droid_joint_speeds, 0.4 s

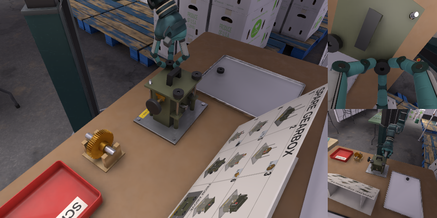R joints 60 -4 114 8 -71 168, 263 -286 165, 0 0 -100, -67 74 0, 26, tips 0 -22 149, 18 11 150, -17 10 150. Torso joints 805. Base. Camera 120 -893 571, 14 69 -70, 98 -19 1

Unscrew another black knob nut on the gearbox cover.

[0.09, 0.03, -0.03, 0.30, -0.10, -0.46, 0.94, 0.000, 0.020, -0.016, -0.019, -0.011, -0.020, 0.021, -0.012, -0.024, 0.000, 0.000, 0.000, 0.000]
